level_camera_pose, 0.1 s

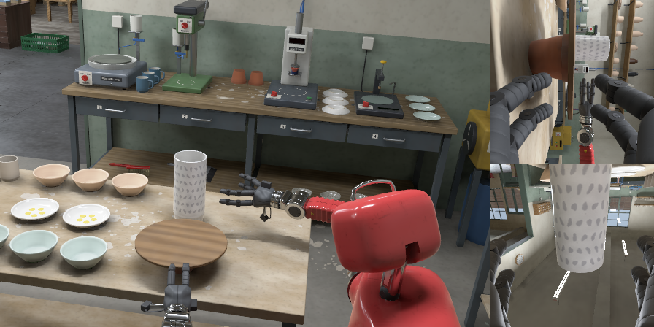R 8 801 1685, -91 0 41, -41 0 -91, 126, tips 18 -74 147, 18 74 147, -18 74 147, -18 -74 147. L -127 872 1252, -8 0 100, 0 -100 0, 42, tips 18 30 147, 18 -29 147, -18 -29 147, -18 29 147. Camera 963, 2 39 92, 100 -6 0
R502700671409500541459500409126t500500500i500500500m500500500r500500500 L468718563492500600500400500042t500500500i500500500m500500500r500500500

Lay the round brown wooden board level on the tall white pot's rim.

R501700672409500540460500409126 L468718564492500600500400500042
